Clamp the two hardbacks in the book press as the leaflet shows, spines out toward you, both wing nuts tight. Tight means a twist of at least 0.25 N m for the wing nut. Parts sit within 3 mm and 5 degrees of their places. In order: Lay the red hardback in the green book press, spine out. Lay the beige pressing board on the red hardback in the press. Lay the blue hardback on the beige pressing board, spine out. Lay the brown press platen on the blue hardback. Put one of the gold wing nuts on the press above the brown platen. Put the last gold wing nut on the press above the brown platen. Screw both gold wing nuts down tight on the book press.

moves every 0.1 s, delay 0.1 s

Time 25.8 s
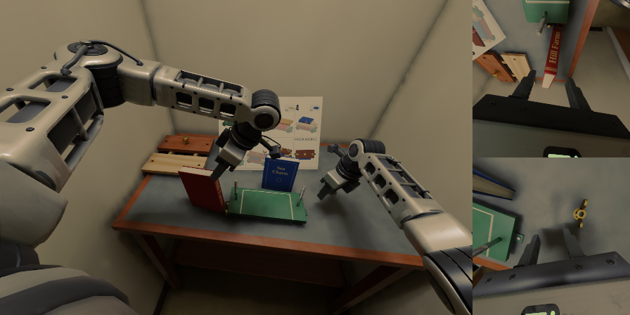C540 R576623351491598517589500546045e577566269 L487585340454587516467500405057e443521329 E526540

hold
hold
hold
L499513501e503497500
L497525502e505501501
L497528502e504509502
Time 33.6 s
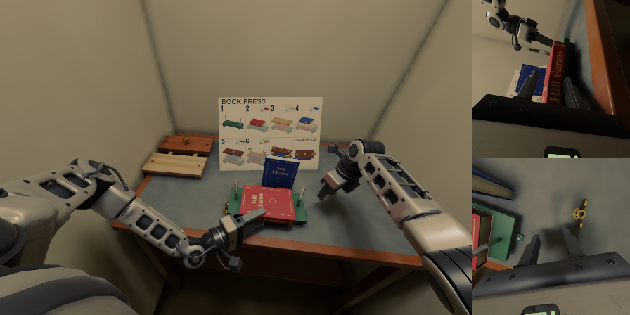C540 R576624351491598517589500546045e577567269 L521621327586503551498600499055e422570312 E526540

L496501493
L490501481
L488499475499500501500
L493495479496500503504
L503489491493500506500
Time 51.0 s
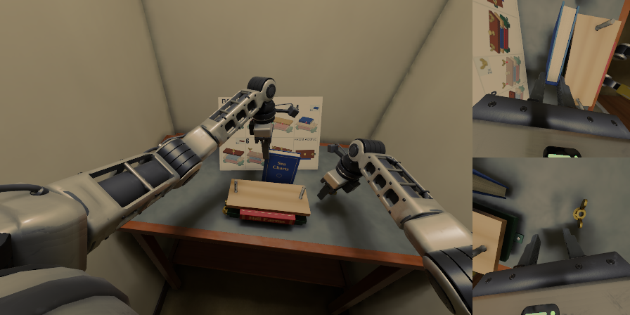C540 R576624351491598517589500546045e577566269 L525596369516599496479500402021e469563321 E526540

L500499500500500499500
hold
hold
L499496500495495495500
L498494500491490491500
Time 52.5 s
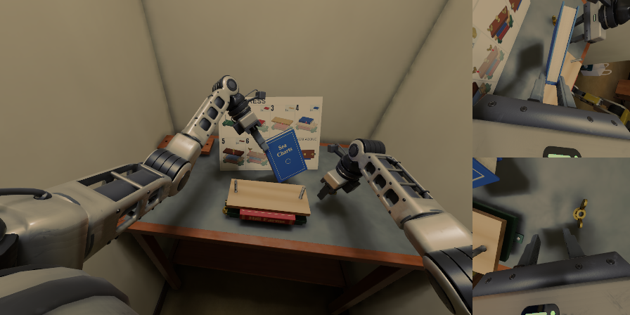C540 R576624351491598517589500546045e577566269 L523588369559577477517460410021e463568320 E526540

L494495493489489491500
L493497491488489491500
L492498488487490491500e485519487
L491499485487490490500e482521485
L489501483487490491500e482523481
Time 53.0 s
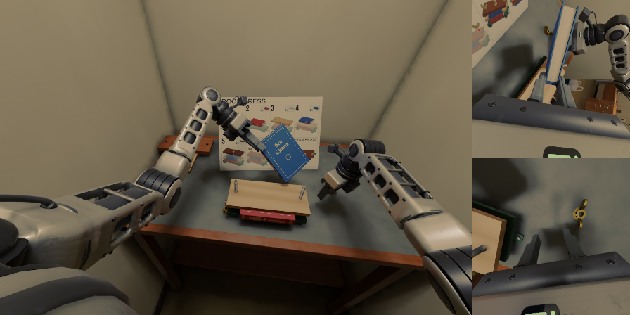C540 R576624351491598517589500546045e577567269 L519587364576561476526438426021e457578314 E526540

L489502481486490491500e480523479
L490503480486491491500e482523476
L491506479487491491500
L493508478487490490500
L493510477487490490500
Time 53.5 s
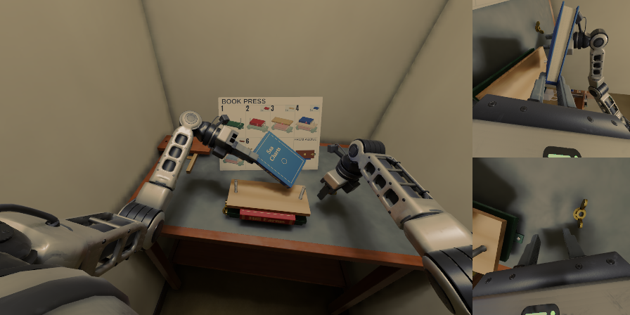C540 R576624351491598517589500546045e577566269 L514589354589541479526417450021e448591302 E526540

L494512476487491490500
L495513476488491490500
L495515476488491489500
L496517475488491489500
L496517475488490490500
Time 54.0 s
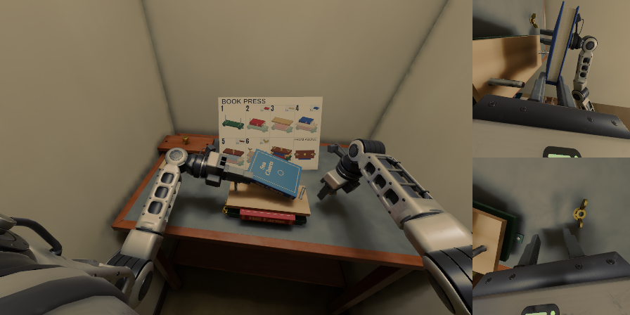C540 R576624351491598517589500546045e577566269 L511597340598519490516404476021e446603279 E526540

L496516475488490490500
L496516476489492490500
L496515480490493491500
L497509487493495494500
L499504493497497496500
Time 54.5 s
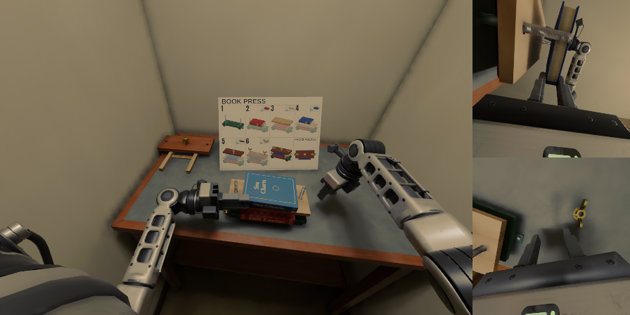C540 R576624351491598517589500546045e577566269 L509606328600501505501400499021e450607255 E526540

hold
hold
hold
L501508501
L501516503
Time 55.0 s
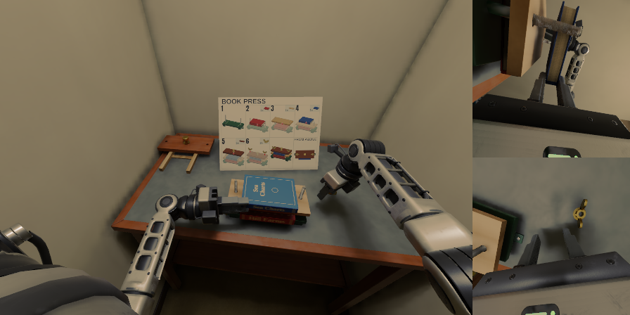C540 R576624351491598517589500546045e577566269 L509607327600500506500400500021e450607252 E526540

L501515502501500499500
L500510501
L500505500
L500502500
hold
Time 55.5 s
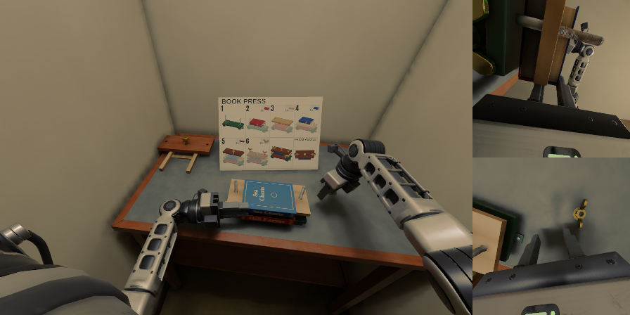C540 R576624351491598517589500546045e577567269 L509613328600499506499400499021e451607253 E526540

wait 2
L500501500499500500514
L500500500500500500505
L500500500500500500500
hold
L496500494
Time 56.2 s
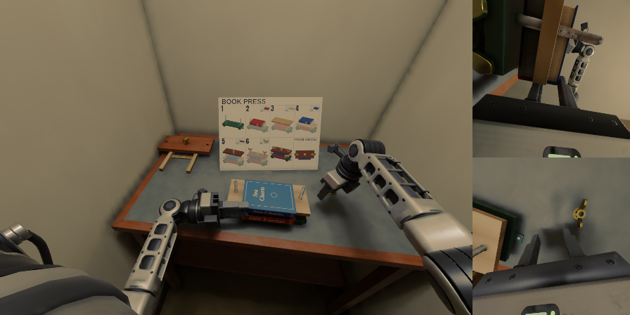C540 R576624351491598517589500546045e577567269 L509613328600500506500400500026e451607253 E526540

L489500483e498499483
L482499480501500501504
L478497489503499504500
L475495504504497508507
L472494519506495512500
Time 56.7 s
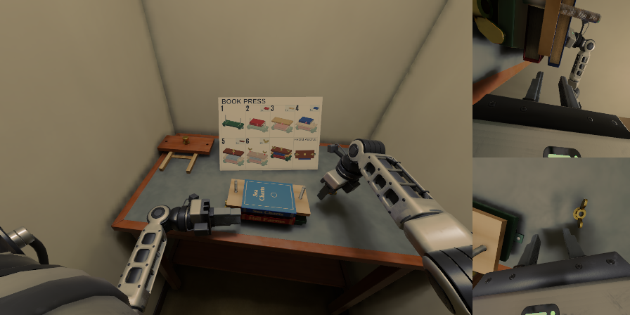C540 R576624351491598517589500546045e577566269 L502613322600502507503400498030e447606246 E526540

L469492527508495515507
L468491530508495516500
L470492531508494515508
L471492532508494515500
L473493533507494515504e485496524
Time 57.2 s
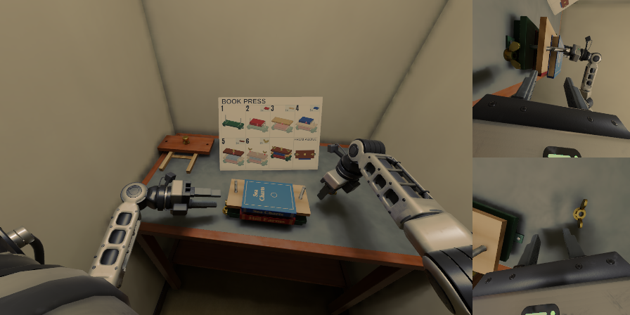C540 R576624351491598517589500546045e577566269 L485609335594527519530406486052e436605254 E526540

L475494535507494515500e487495525
L478496535508494516500e487493525
L480496536508494516500e488492525
L481497538507494515500e490492527
L483498540507494515500e492491527
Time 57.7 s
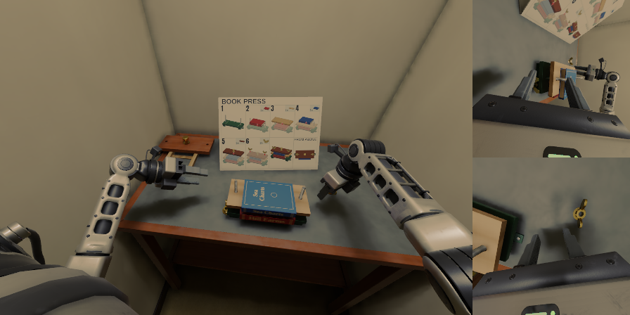C540 R576624351491598517589500546045e577567269 L472606354580550534558421479056e428602267 E526540

L484499540507493516500e495490527
L484499541508493516500
L484501542508494515500
L483503543508494515500
L481503544509493514500
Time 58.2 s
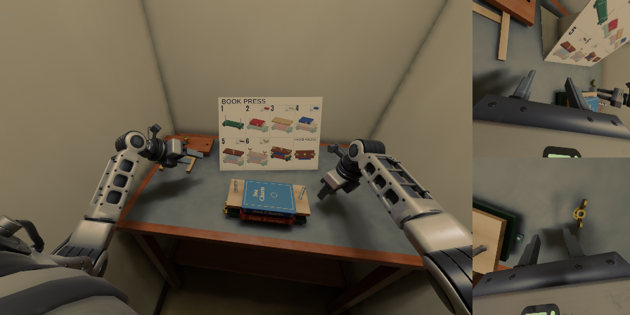C540 R576624351491598517589500546045e577567269 L462605377558564550580445478056e424596282 E526540

L480504545510493514500
L480506546510493514500
L479507547510493514500
L478508547510493514500
L477508547511494514500
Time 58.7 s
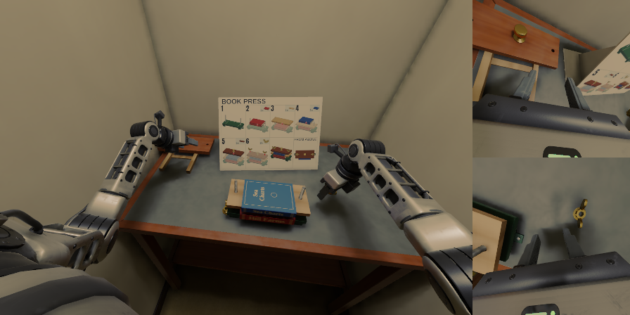C540 R576624351491598517589500546045e577567269 L451608402532567567594472482056e426590296 E526540

L478508546511494513500
L480507543510494512500
L486506533508495509500
L492504519504497505500
L497502507502499503500
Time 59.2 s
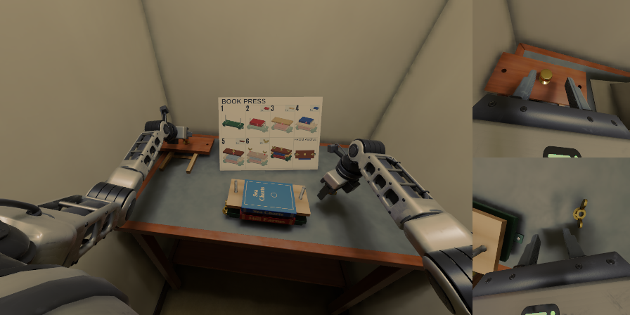C540 R576624351491598517589500546045e577567269 L439611425510558581599498490056e433581309 E526540

L500501502
hold
hold
hold
L501509504
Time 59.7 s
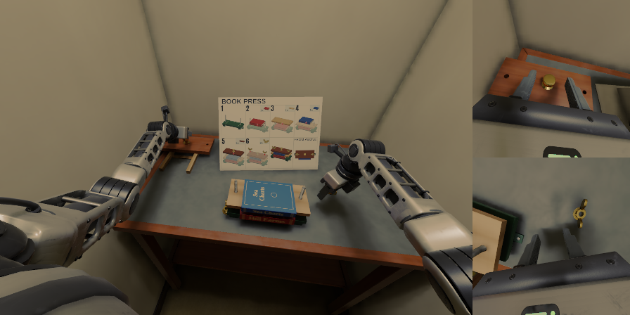C540 R576624351491598517589500546045e577567269 L438612427508557582600500490056e434580310 E526540

L501517509
L502519510
L501516509
L501512507
L501508504
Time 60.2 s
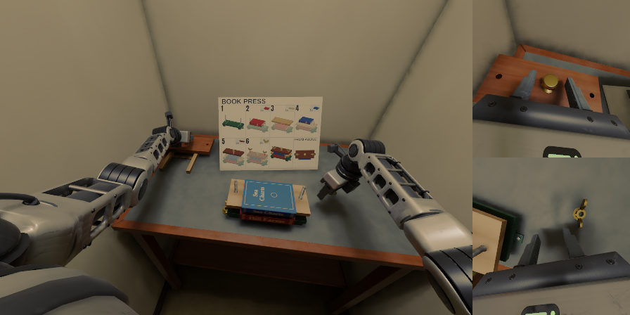C540 R576624351491598517589500546045e577567269 L438620432508557582600500490056e439574316 E526540

L501504502
hold
hold
L499501499500500500460
L499501500500500500460
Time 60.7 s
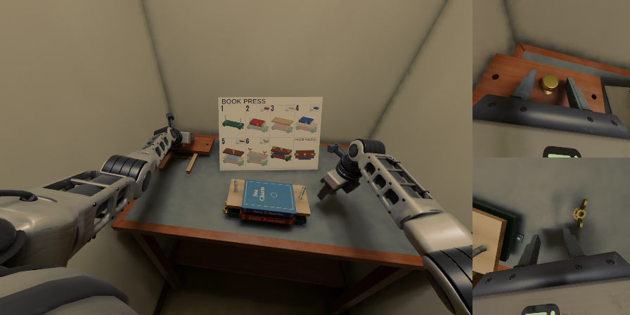C540 R576624351491598517589500546045e577567269 L439621433508557582600500490055e441571318 E526540

L500500500500500500460
L500500500500500500490
L501499500500500500490
L503493500500500500490
L506488499
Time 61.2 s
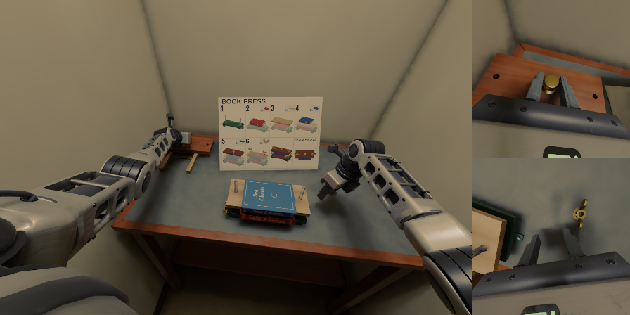C540 R576624351491598517589500546045e577566269 L439621432508557582600500490029e441571318 E526540

L506483500
L505484499
L503489500
L501495500
L501497500
